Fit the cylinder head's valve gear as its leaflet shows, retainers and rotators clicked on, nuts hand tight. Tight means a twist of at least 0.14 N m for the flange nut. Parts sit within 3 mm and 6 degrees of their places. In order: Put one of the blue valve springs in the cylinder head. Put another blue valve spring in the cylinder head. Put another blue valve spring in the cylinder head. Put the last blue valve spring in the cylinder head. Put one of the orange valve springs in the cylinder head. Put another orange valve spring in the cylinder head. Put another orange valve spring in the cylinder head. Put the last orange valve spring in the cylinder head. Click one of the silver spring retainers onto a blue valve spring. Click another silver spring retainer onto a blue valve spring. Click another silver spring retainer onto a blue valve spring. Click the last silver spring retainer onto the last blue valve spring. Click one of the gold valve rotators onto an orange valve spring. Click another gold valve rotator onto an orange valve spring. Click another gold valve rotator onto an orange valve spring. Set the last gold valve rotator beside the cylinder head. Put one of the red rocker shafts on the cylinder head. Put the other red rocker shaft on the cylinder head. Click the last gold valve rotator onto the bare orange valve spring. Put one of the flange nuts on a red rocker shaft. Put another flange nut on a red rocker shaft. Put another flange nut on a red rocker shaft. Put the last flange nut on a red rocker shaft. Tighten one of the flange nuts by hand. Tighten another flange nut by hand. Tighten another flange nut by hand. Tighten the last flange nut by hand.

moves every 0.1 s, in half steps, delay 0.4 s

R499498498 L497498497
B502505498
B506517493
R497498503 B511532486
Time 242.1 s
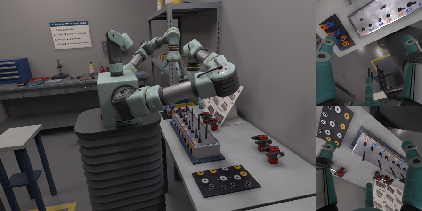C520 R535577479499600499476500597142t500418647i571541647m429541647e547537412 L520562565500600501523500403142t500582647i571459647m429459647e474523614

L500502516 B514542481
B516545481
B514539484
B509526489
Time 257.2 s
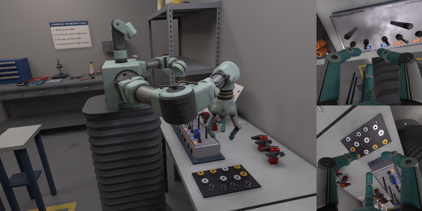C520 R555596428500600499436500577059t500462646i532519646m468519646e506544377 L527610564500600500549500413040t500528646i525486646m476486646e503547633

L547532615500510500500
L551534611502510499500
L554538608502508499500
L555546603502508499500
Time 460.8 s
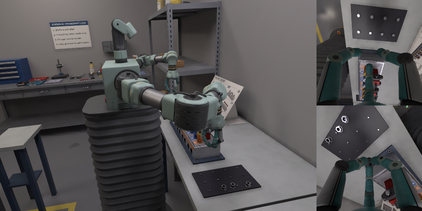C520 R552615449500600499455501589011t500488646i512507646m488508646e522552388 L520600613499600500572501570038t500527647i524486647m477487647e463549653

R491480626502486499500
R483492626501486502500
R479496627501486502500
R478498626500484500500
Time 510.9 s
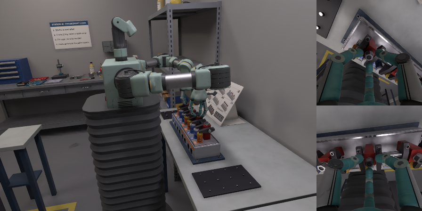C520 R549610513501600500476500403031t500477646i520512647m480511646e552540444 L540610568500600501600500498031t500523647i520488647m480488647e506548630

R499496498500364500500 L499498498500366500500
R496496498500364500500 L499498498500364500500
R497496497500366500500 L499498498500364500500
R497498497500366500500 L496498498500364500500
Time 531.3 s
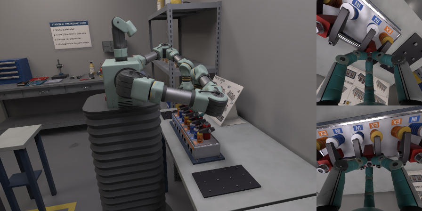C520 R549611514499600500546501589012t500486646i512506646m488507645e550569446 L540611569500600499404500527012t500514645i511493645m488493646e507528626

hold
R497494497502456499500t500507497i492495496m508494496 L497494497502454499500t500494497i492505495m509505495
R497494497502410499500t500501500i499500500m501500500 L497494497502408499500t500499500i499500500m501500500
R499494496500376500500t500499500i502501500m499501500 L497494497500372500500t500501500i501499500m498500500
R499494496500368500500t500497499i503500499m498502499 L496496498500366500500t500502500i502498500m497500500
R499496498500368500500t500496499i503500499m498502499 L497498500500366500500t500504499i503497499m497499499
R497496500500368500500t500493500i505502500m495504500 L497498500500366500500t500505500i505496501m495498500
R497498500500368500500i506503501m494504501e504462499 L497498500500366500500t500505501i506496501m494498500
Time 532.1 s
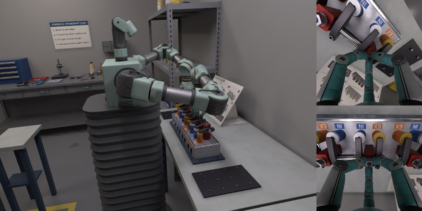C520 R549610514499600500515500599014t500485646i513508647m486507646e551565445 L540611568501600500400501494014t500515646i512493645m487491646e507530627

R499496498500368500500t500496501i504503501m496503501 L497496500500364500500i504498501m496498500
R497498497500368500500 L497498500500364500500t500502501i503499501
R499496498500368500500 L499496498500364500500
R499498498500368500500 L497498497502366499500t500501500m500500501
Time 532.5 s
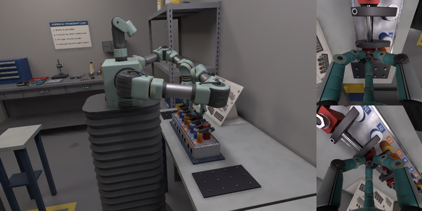C520 R549610513500600499438501578025t500480646i517509646m482510646e552557444 L540611568501600500437501422024t500520646i516490645m483490646e507534628

R499496498500368500500 L497498497502366499500
R497498497500368500500 L497498497502366499500
R497498497500368500500 L499496498500366500500
R499498498500368500500 L499496498500366500500
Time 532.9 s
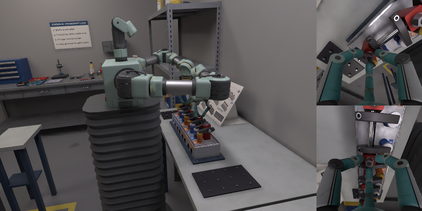C520 R549610513501600499400501508031t500477647i520512647m480512646e552550443 L540611568500600500517500401030t500523647i520488646m480488646e507539629

R499496498500368500500 L499496498500366500500
R497496500501368502500 L496498498500366500500
R497496500501368502500 L497498497502366499500
R497498500500368500500 L497498497502364499500
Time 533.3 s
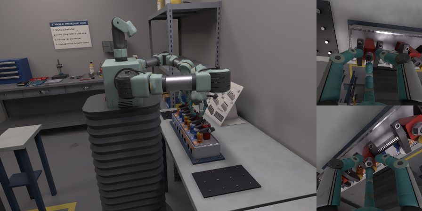C520 R549610513501600499426500432031t500477647i520512647m480512646e552543444 L540611568500600501584501446031t500523647i520488646m480488647e506545630

R499498498502368499500 L497496497500364500500
R497498497502368499500 L496496498500366500500
R496498498500368500500 L497496500500366500500
R496498498500368500500 L497498497500366500500
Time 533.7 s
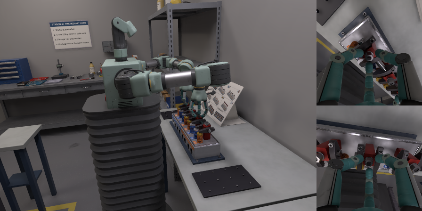C520 R549610513500600500499500400031t500477647i520512647m480512646e552537445 L540611569499600501597501526030t500523647i520488646m480488647e506550630

R496498498500368500500 L497498497500366500500
R500496497500368500500 L497498497500366500500
R499498496500372500500 L499498498502370499500
R499496498500388500500 L499498498500386500500
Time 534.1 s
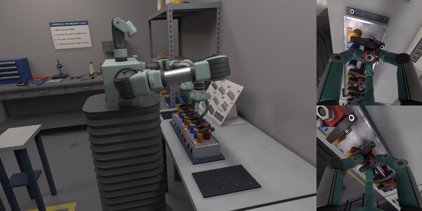C520 R549610513500600501573500431031t500477647i520512647m480512646e551532446 L540610569499600500545501589030t500523647i520488646m480488647e506557630

R497498497500412500500 L497498500500410500500
R499496498500448500500 L496498498500446500500
hold
R497498500500494500500
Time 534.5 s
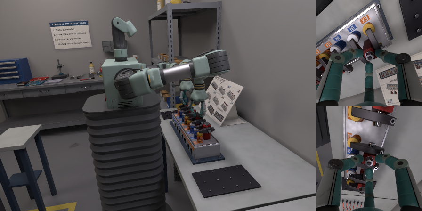C520 R549610513500600501600500505031t500477647i520512647m480512646e550528447 L540610569500600499466500594031t500523647i520488646m480488647e506563629

L499496498
hold
hold
hold
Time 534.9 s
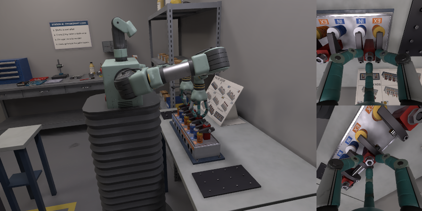C520 R549610513499600501594500535031t500477647i520512647m480512646e550526447 L539611569500600499438501578031t500523647i520488646m480488647e506565628

hold
hold
R497500500
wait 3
L499498498500508500500
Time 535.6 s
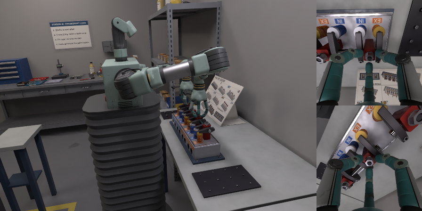C520 R549610514499600501593500536031t500477647i520512647m480512646e550526447 L540610569500600499438500579031t500523647i520488646m480488647e506565628

Rt500504500i496498500m503498500 L499498498500514500500t500496500i497502500m504503500
Rt500505500i495497500m504498500 L499498498500514500500t500495500i496502500m505503500
Rt500505500m504498500 Lt500495500i496502500m505503500
Rt500505500i495497500m504497500 Lt500495500i496503500m505503500
Rt500505500i495497500m504497500 Lt500495500i496503500m505503500
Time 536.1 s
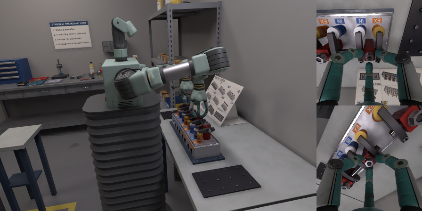C520 R549610514499600501593500536031t500477647i520512647m480512646e550527448 L540611569500600499440500580030t500523647i520488646m480488647e506565628

Rt500505500i495497500m504497500 Lt500495500i496503500m505503499
Rt500500499i497498500m504498500 Lt500500499i495502500m502501499
Rt500499499i499500499m502499500 Lt500501499i498501500
Rt500511495i486492492m513493493 Lt500489495i488507493m514508492
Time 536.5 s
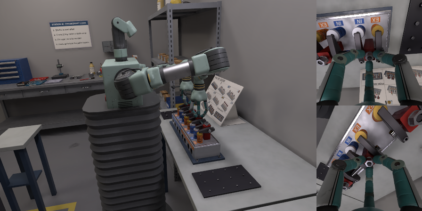C520 R549610514499600501593500536018t500484647i514508647m484509647e550527448 L540611569500600499444500583018t500517647i515491647m486492647e506565628

R497498497t500522489i474485482m524486483 Lt500480490i478512485m524514484
Rt500522488i473484480m525486481 Lt500479489i476513482m525515482
Rt500519490i476485483m522487484 Li477513484
Lt500481490
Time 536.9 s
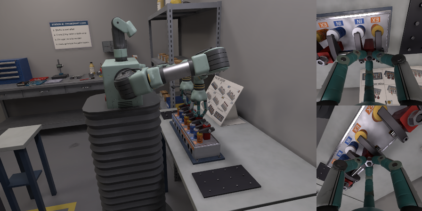C520 R549610514499600501593500536013t500485646i512507647m487507647e550527447 L540611569500600499444501583013t500515646i512493647m488493647e506565628

Ri476485482
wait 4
R499496496
hold
hold
R499496496500538500500t500523487i472482478m526485480 L497498497500534500500
R497496497500576500500t500525484i469481474m529483476e505520496 L497498497500570500500
R497496497500606500500t500526483i468481472m530482474 L497498497500596500500
R497494497500610500500t500524486i470482476m527483478 L497498497500602500500
R497494497500610500500t500518490i476486483m521486485 L497498497500602500500t500481489i478513484m525513482
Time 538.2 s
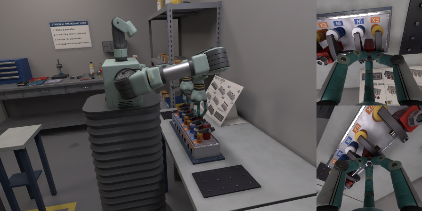C520 R549610514499600501595501531011t500487646i512506647m488507646e550527447 L540611569500600499447501585011t500513646i511493646m488493646e506564628

R497496497500610500500t500520489i474485481m523486483 L497498497500602500500t500479488i477514483m527514481
R497496497500612500500t500519489i475486482m522486484 L497498497500602500500t500481489i478513485m525513483
R497496497500612500500m521486484 L497498497500602500500
R497496497499610498500t500520489i474485481m523485483 L497498497500602500500
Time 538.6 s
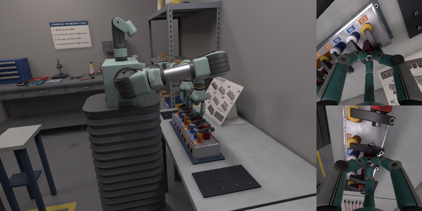C520 R549610514499600501594501466011t500487646i512506647m489507646e551531446 L540611569499600499506501600011t500513646i511493646m488493646e506559629

R497496497499610498500t500519489i475486482m522486484 L497498497500602500500
R497496497500610500500t500521487i473484479m524485481 L497498497500602500500
R497496497500610500500t500520489i474485481m523486483 L496498495500602500500
R499496496500610500500 L496498495500602500500
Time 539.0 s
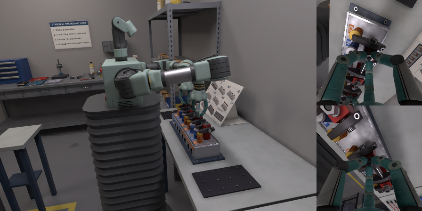C520 R549610513500600501551501414011t500487646i512506647m488507646e551535445 L540611569499600500564501577011t500513646i511493646m489493646e506554630

R499496496500610500500t500519490i475486483m521486485 L497498497500602500500t500480488i476514483m526514481
R499494496500610500500 L497498497500602500500t500477486i473515480m529516478
R497494497500610500500t500522487i473484479m524485481e502534496 L497498497500602500500t500475484i471517477m532518475
R497496497500612500500t500521488i475485481m524486482 L496498495500602500500t500476485i472516478m531517476
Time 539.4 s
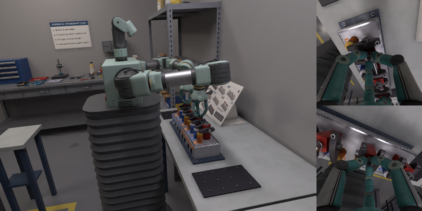C520 R549610513500600500486500401011t500487646i512506647m488507646e552539444 L540611569499600500597501524011t500513646i512493646m489493646e506549630

R497496497499612498500 L497498497500602500500t500480488i476514483m526514481
R497494497499610498500t500523486i472483478m526484479 L497498497500602500500t500481490i478513485m525514483
R497494497500610500500t500525484i470482474m529482476 L497498497500602500500t500479488i475514482m527516480
R497494497500610500500t500523486i472483478m526484479 L499496498500602500500t500476485i472516478m530517476
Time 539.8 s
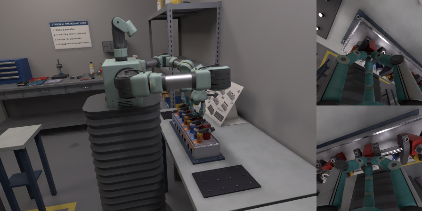C520 R549610513500600500426500433011t500487646i511506647m488506646e552545443 L540611569499600501592501462010t500513646i512493646m489493646e507545630

R497494497500608500500t500519489i476486483m522486484 L499496498500600500500t500481489i478513485m525514483
R497496497500600500500t500520488i475485481m523485482 L499496498500594500500
R497496497500588500500t500523487i472484478m526483480 L497498500499584498500
R497496497500574500500t500525484i468483474m528481476 L499496498499572498500
